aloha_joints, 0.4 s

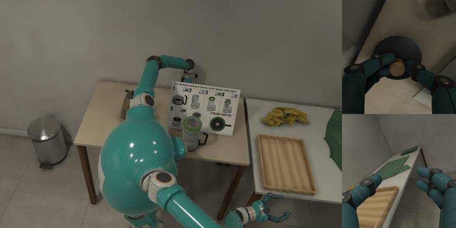R joints 89 85 -116 122 -38 -64 -112, 556 -340 256, 100 5 2, 5 -94 -35, 55, tips 0 -36 145, 12 35 146, -12 35 146. L joints 59 90 -81 62 -68 65 -96, 385 658 58, 1 0 -100, 22 -98 0, 17, tips 0 16 146, 12 -14 146, -12 -20 146. Torso joints 487. Base. Camera -153 -830 1469, 20 66 -72, 97 -22 7
[1.026, 1.566, -1.410, 1.081, -1.187, 1.135, -1.677, 0.13, 0.000, 0.016, 0.146, 0.012, -0.014, 0.146, -0.012, -0.020, 0.146, 1.548, 1.492, -2.028, 2.136, -0.667, -1.115, -1.961, 0.43, 0.000, -0.036, 0.145, 0.012, 0.035, 0.146, -0.012, 0.035, 0.146, 0.487, 0.000, 0.000, 0.000]

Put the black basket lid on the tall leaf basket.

[1.055, 1.615, -1.396, 1.130, -1.199, 1.176, -1.657, 0.01, 0.000, 0.008, 0.143, 0.012, -0.008, 0.144, -0.012, -0.014, 0.144, 1.548, 1.491, -2.029, 2.136, -0.666, -1.115, -1.961, 0.43, 0.000, -0.036, 0.145, 0.012, 0.036, 0.146, -0.012, 0.036, 0.146, 0.487, 0.000, 0.000, 0.000]
